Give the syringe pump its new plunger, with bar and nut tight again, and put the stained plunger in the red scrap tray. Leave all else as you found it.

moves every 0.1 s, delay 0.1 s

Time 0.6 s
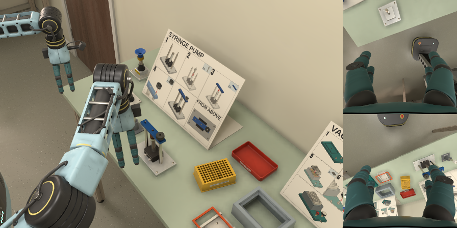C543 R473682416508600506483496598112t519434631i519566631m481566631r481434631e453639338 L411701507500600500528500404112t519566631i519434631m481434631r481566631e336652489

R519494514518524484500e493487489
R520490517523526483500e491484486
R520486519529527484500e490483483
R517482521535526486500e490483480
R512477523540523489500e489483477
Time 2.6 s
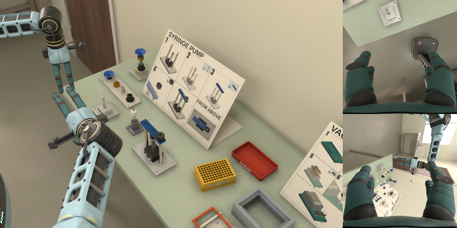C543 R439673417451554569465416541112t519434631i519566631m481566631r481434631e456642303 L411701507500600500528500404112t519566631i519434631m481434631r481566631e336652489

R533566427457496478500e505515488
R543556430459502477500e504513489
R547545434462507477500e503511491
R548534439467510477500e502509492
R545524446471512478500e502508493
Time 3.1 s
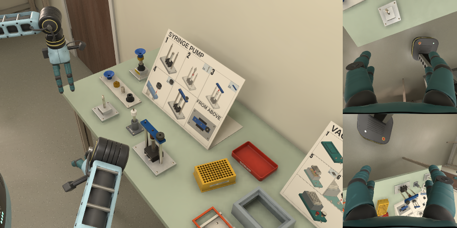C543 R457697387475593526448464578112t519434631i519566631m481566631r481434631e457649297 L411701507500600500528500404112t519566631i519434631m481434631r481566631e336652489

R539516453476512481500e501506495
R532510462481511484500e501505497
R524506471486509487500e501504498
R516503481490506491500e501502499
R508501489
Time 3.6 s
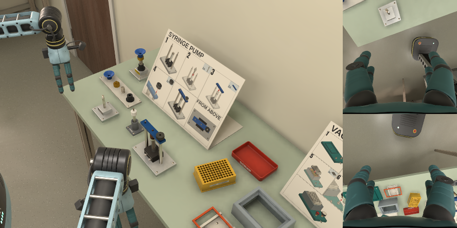C543 R471702371498600502457497590112t519434631i519566631m481566631r481434631e457651294 L411701507500600500528500404112t519566631i519434631m481434631r481566631e336652489

hold
hold
R499499499500500499500
hold
hold
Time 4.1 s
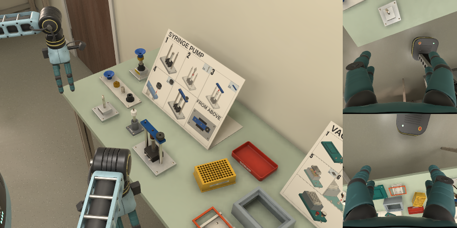C543 R471702370500600500458500591112t519434631i519566631m481566631r481434631e457651294 L411701507500600500528500404112t519566631i519434631m481434631r481566631e336652489

L500500498500499499500
L503503497497496498500e502507504
L509509495494491496500e504516509
L516516492489485495500e507528515
L525522487485480494500e514539520
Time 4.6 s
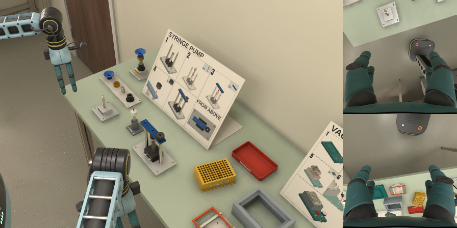C543 R471702370500600500458500591112t519434631i519566631m481566631r481434631e457651294 L414703506504600494537493407112t519566631i519434631m481434631r481566631e337657491

L536526480481476495500e523547523
L549527471478474498500e534549524
R500500498 L560525459477473502500e550548523
Re500500499 L569519446479474507500e564543519
L574510434483476511500e577533513
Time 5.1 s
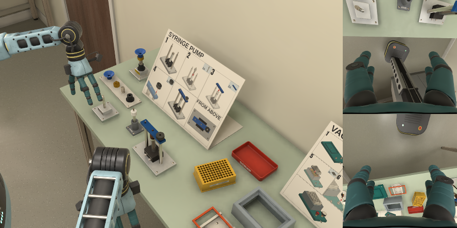C543 R472702370500600500458500591112t519434631i519566631m481566631r481434631e457651294 L435715492512593466568467434112t519566631i519434631m481434631r481566631e354677501

L575500425489478515500e587516505
L570492420497479517500e591499495
Re500500501 L562485420505480517500e588482485
L552480425512479515500e581467476
L542479434518478512500e571459469
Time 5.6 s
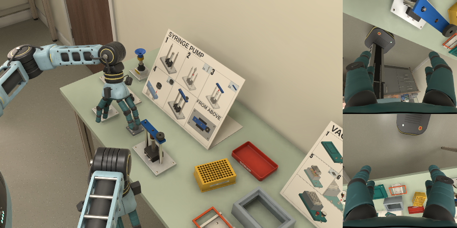C543 R472702370500600500458500591112t519434631i519566631m481566631r481434631e457651294 L462713463501593462589482459112t519566631i519434631m481434631r481566631e384679500

L532478445522478508500e558456465
L525479457522479504500e545456464
L518482468521481501500e533460466
L513485479517484499500e523469472
L508489487512489499500e514479480
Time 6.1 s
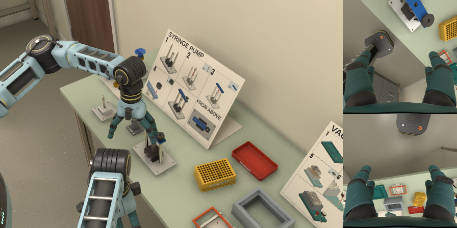C543 R472702369500600500458500591112t519434631i519566631m481566631r481434631e457651294 L475704442499600494599501488112t519566631i519434631m481434631r481566631e410659483

L504494494506494499500e508488488
hold
L499499500501500499500
hold
hold
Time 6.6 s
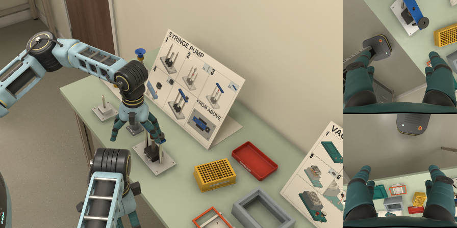C543 R472702369500600500458500591112t519434631i519566631m481566631r481434631e457651294 L476703441500600500600500493112t519566631i519434631m481434631r481566631e411655480

hold
hold
hold
L498499499
hold
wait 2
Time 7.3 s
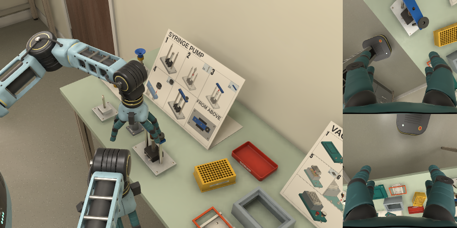C543 R472702369500600500458500591112t519434631i519566631m481566631r481434631e457651294 L476703440500600500600500493112t519566631i519434631m481434631r481566631e411655480

hold
B502500504
B507499513
L499500500 B513498525
B520497538
B526497550
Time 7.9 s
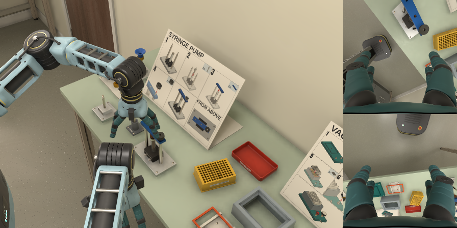C543 R476702377500600500452500588112t519434631i519566631m481566631r481434631e467651301 L476702448500600500600500500112t519566631i519434631m481434631r481566631e409656484

B532497561
B536497569
B539496575
B541496578
B542497579
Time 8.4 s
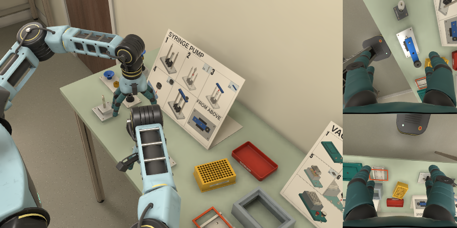C543 R490702409500600500432500573112t519434631i519566631m481566631r481434631e500651333 L472703477500600500597500525112t519566631i519434631m481434631r481566631e398655495

B541497579
B539497576
B536497570
B533497562
B528497553
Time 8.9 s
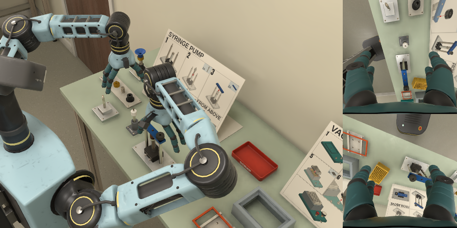C543 R495702445500600500415500553112t519434631i519566631m481566631r481434631e524651374 L460703507500600500587500549112t519566631i519434631m481434631r481566631e383655505

B522497542
B515498529
B508499516
hold
hold
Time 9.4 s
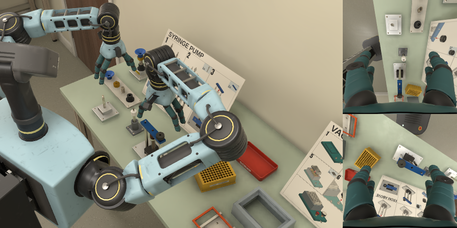C543 R495702458500600500410500544112t519434631i519566631m481566631r481434631e530651390 L454703516500600500582500557112t519566631i519434631m481434631r481566631e377655507

hold
hold
hold
hold
hold
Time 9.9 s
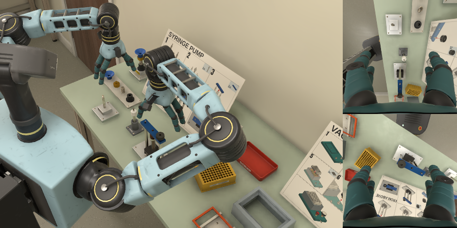C543 R495702458500600500410500545112t519434631i519566631m481566631r481434631e530651390 L454703516500600500582500557112t519566631i519434631m481434631r481566631e378655507

hold
R499503500501502500500t500506500i500494500m500494500r500506500 L497498499t500494500i500506500m500506500r500494500
R500508502501504499500t500512500i500488500m500488500r500512500 L496498501500499500500t500488500i500512500m500512500r500488500
R502517505502508498500t500512500i500488500m500488500r500512500 L495498503t500488500i500512500m500512500r500488500
R503523507504512497500t500511500i500489500m500489500r500511500 L495498503500498500500t500489500i500511500m500511500r500489500
